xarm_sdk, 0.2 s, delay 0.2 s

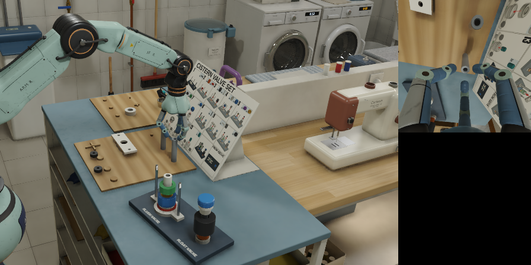R 598 92 120, 0 0 -100, 97 -22 0, 36, tips 0 -26 147, 22 13 146, -22 13 147. Base. Camera 73 -1218 902, 37 79 -48, 92 -39 6
arm.set_servo_cartesian([598.4, 92.2, 120.4, -179.9, 0.2, 77.1])
arm.set_gripper_position(215)
arm.move_thumb(0.0, -26.3, 146.9)
arm.move_index(22.2, 13.0, 146.3)
arm.move_middle(-22.4, 13.1, 146.6)
base.move(0.0, 0.0, 0.0)

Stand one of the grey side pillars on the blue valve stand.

arm.set_servo_cartesian([599.9, 93.7, 105.0, -179.9, 0.2, 77.1])
arm.set_gripper_position(208)
arm.move_thumb(0.0, -24.3, 146.9)
arm.move_index(22.4, 13.3, 146.4)
arm.move_middle(-21.4, 12.1, 146.6)
base.move(0.0, 0.2, 0.0)
